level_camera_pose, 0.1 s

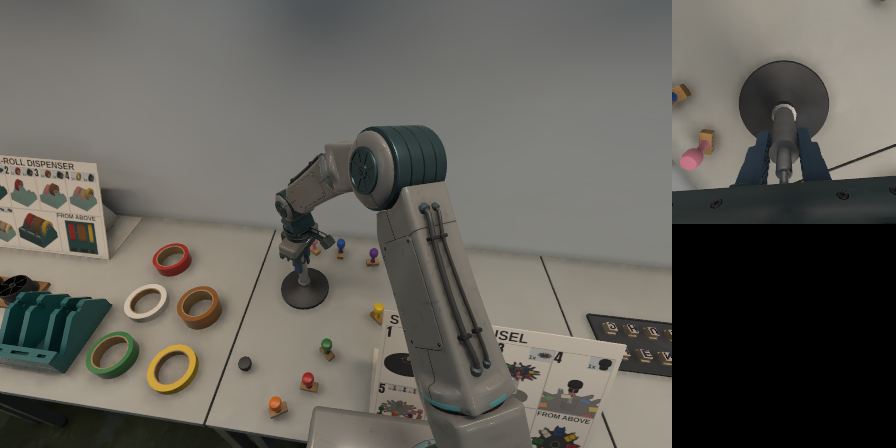R -91 695 532, 0 100 0, -47 0 -88, 25. Base. Camera 813, 0 71 70, 100 0 0
R477674383500600500453500412025 B500500500

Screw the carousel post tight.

R477674383500600500417500444000
